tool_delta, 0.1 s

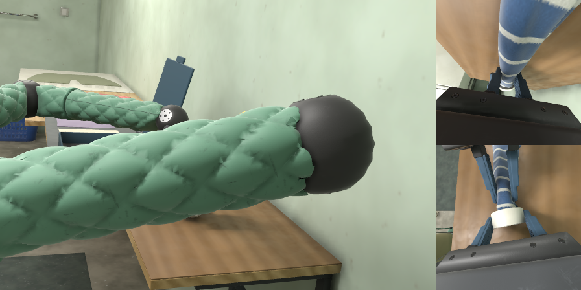R -14 436 1135, -30 82 49, 85 0 52, 63. L -37 430 1180, 27 76 -59, 91 0 42, 27. Camera 476, 3 24 97, 99 -11 0

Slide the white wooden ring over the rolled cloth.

R505501502497500503495 L500500500500500500499
